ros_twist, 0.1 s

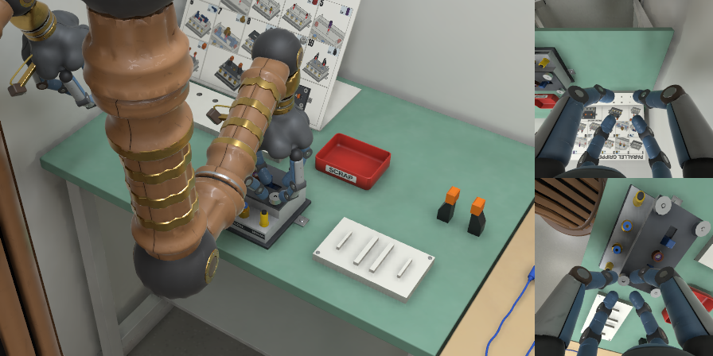R 495 -65 106, 0 0 -100, 98 -21 0, 35, tips 0 -27 179, 27 0 179, 0 27 179, -27 0 179. L 380 304 221, 46 7 -88, -72 61 -33, 50, tips 0 35 179, 35 0 179, 0 -35 179, -34 0 179. Base. Camera -348 -800 1102, 56 50 -66, 67 -74 0

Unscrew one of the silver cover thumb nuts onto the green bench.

right_twist: {linear: {x: 0.000, y: 0.000, z: 0.000}, angular: {x: -0.02, y: 0.02, z: -1.86}}
right_gripper: {position: 0.036}
right_thumb: {thumb_x: 0.000, thumb_y: 0.000, thumb_z: 0.000}
right_index: {index_x: 0.000, index_y: 0.000, index_z: 0.000}
right_middle: {middle_x: 0.000, middle_y: 0.000, middle_z: 0.000}
right_ring: {ring_x: 0.000, ring_y: 0.000, ring_z: 0.000}
left_twist: {linear: {x: 0.000, y: 0.000, z: 0.000}, angular: {x: 0.00, y: 0.00, z: 0.00}}
left_gripper: {position: 0.049}
left_thumb: {thumb_x: 0.000, thumb_y: 0.000, thumb_z: 0.000}
left_index: {index_x: 0.000, index_y: 0.000, index_z: 0.000}
left_middle: {middle_x: 0.000, middle_y: 0.000, middle_z: 0.000}
left_ring: {ring_x: 0.000, ring_y: 0.000, ring_z: 0.000}
cmd_vel: {linear: {x: 0.000, y: 0.000}, angular: {z: 0.00}}
